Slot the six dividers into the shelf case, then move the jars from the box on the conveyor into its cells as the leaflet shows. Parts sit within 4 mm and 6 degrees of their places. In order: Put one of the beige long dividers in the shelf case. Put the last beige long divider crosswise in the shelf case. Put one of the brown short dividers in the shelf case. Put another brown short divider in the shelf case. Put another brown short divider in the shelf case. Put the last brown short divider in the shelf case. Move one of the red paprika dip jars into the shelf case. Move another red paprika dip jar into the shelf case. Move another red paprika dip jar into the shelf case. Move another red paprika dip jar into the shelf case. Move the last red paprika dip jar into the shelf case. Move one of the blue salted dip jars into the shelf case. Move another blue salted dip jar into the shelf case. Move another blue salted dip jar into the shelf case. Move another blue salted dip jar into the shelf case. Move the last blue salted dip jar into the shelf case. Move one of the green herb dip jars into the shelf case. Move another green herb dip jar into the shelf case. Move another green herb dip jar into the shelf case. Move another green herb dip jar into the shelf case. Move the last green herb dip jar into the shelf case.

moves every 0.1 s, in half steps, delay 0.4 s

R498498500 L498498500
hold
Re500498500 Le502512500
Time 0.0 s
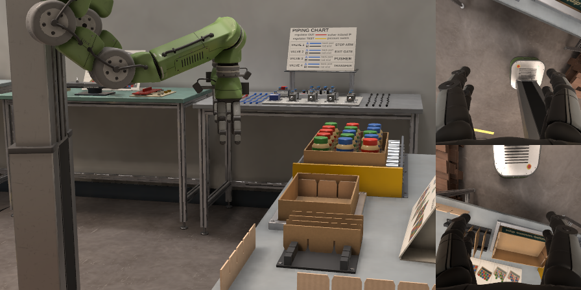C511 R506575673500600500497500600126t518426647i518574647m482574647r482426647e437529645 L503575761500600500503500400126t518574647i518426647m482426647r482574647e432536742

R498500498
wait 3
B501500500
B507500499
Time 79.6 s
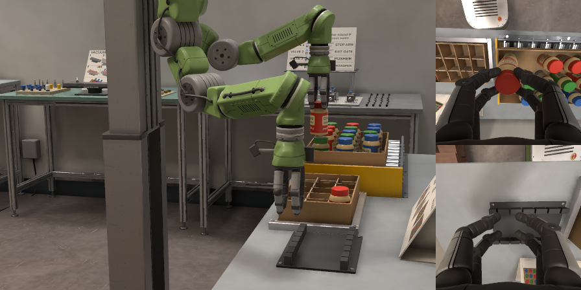C511 R539604606500600499526501597024t519480646i518520646m482520646r482480647e489547665 L576567756501600501526499596019t520515645i518480646m482479646r482519646e505529773

L465528406
L465528406
L465528406
L467528406
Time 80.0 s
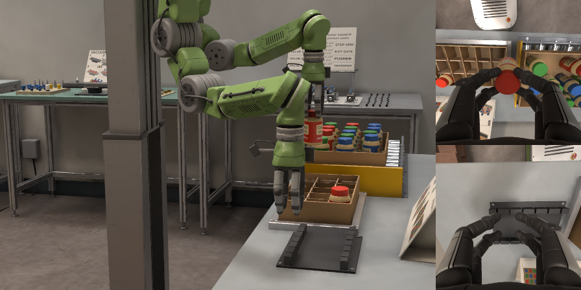C511 R539604606500600499526501597024t519480646i518520646m482520646r482480647e490547665 L569571734501600501526499596019t520515645i518480646m482479646r482519646e504529770

L465528406
L465528406
L467528410i501532484m501531485r501467482
L473530426
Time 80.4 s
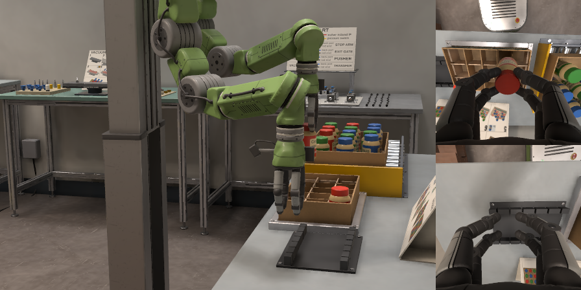C511 R539604606500600499526501597024t519480646i518520646m482520646r482480647e489547665 L561578713501600502526498596019t520515645i518480646m482479646r482519646e507534764

L479530446
L488522470
L496514490
hold
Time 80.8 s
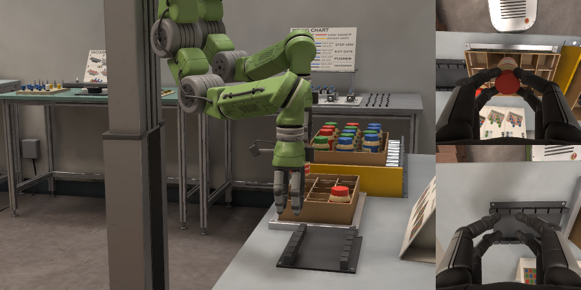C511 R539604606500600499526501597024t519480646i518520646m482520646r482480647e489547665 L554585692501600502526498596019t520515645i518480646m482478646r482519646e511537754

L498500502
hold
hold
L502508504498500502500i501533483m501531485r501468483
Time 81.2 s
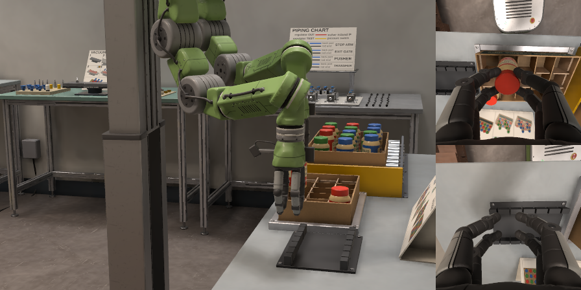C511 R539604605500600499526500597024t519480646i518520646m482520646r482480647e489547665 L551590684501600501526499596019t520515645i518480646m482478646r482518645e512539749

L502520506
L502524506i501533483m501531485r501468483
L500524504i501532484m501531486r501467483
L498526502i501532484m501531486r501467483
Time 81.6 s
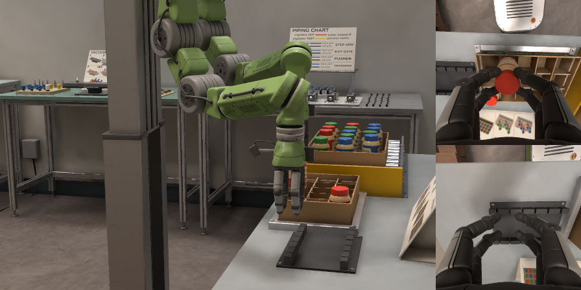C511 R539604606500600499526500597024t519480646i518520646m482520646r482480647e489547665 L551591684501600500526500596019t520515645i518480646m482478646r482518645e511539749

L496530502i501533484m501531486r501467483
L498540502i501533484m501531485r501468483
L498548502i501533484m501531485r501467483
L498544502i501532484m501531486r501467483e500502500
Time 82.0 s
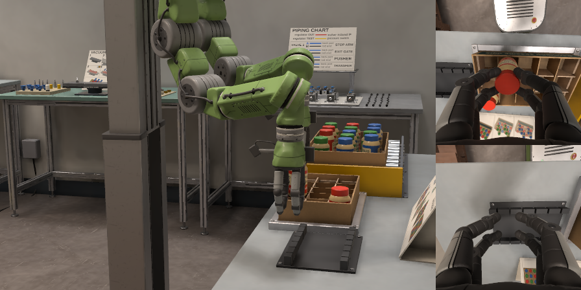C511 R539604606500600499526500597024t519480646i518520646m482520646r482480647e489547665 L552596685500600500526500596019t520515645i518480646m482478646r482518645e511541750

L498536504t498481491i501532484m501531486r501467483
L498518504i501532484m501531486r501467483
L498504502i501532484m501531485r501467483
L498498502i501532484m501531485r501467483
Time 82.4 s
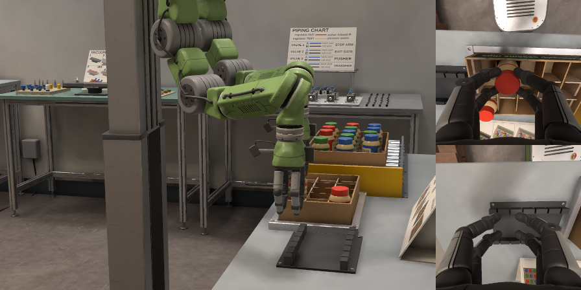C511 R539604606500600499526500597024t519480646i518520646m482520646r482480647e489547665 L552605685499600500526500596019t520515645i518480646m482478646r482518645e511544750

Li501532484m501531486r501467483
L500500502t499485493i501525489m501524490r501475488
Lt500495498i500509497m500509497r500491497
L498502502t500501500i500499500m500499500r500501500
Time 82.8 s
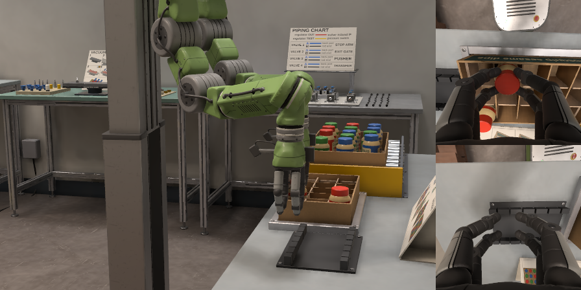C511 R539604606500600499526500597024t519480646i518520646m482520646r482480647e489547665 L552610685500600500526500596019t519515645i518480646m482478646r482518645e511544750

Lt500501500i500499500m500499500
Lt499502500i500499500m500499500r500501500
Lt499502500i500498500m500498500r500501500
L500498504t499508500i500495500m500495500r500505500
L500480504t499512500i500491500m500491500r500509500
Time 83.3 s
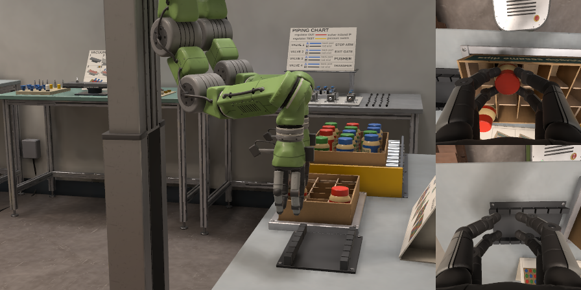C511 R539604606500600499526500597024t519480646i518520646m482520646r482480647e489547665 L552610684500600500526501596022t520517645i518479646m482477646r482520646e511544750

L502458506t500510501i500490500
L514444526t500505501i500496501m500497501
L529440548m500501501r500502501
L543454569i500502500m500503500
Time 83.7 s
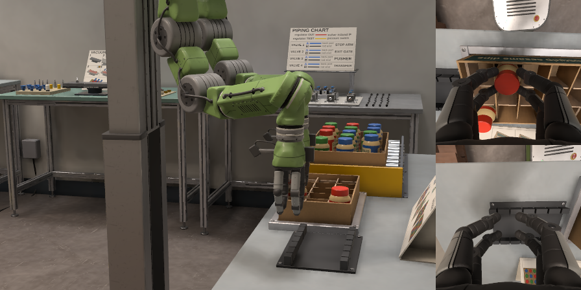C511 R539604606500600500526500597024t519480646i518520646m482520646r482480647e489547665 L552610685500600500526500596032t519523646i518475646m482473646r482524646e511544750

L553472585502500500500m500502500
L555482593
L551482593
L547482595
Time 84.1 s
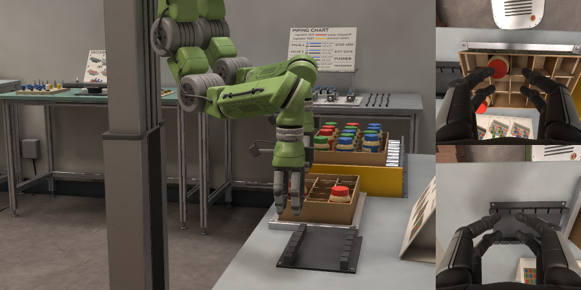C511 R539604606500600500526500597024t519480646i518520646m482520646r482480647e489547665 L557598691500600499527501596046t519530646i518469647m482468647r482530646e511542754

L547480597
L543482599
L539482599
L537484600
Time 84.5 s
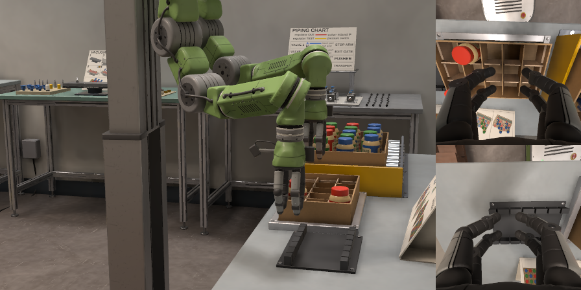C511 R539604606500600500526500597024t519480646i518520646m482520646r482480647e489547665 L568594711500600499527501596044t519530646i518470646m482470647r482530647e511541761

L535484602
L531486604
L527488604
L523490606e504484516
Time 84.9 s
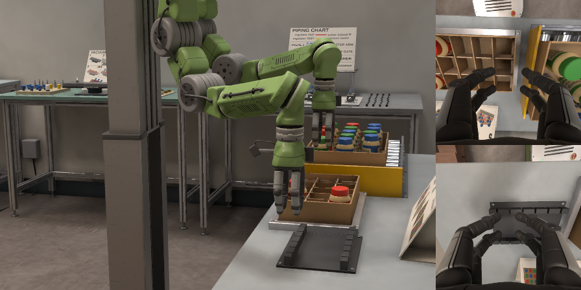C511 R539604606500600500526500597024t519480646i518520646m482520646r482480647e489547665 L578590732500600499527501596044t519530646i518470646m482470647r482530647e510540767

L521490606
L517492606
L515492608
L513492608
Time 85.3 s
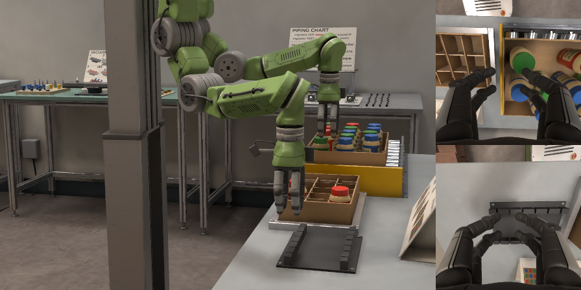C511 R539604606500600500526500597024t519480646i518520646m482520646r482480647e489547665 L584587751500600499527501596044t519530646i518470646m482470647r482530647e510538771

L511494606
L505500590
L501504568
L499510542
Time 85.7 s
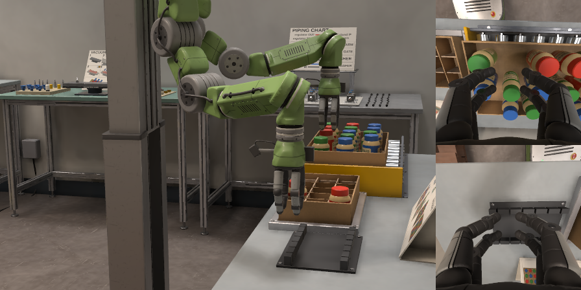C511 R539604606500600500526500597024t519480646i518520646m482520646r482480647e489547665 L588585777500600499526501596044t519530646i518470646m482470647r482530647e512536775

L498512518
L498506506
hold
hold
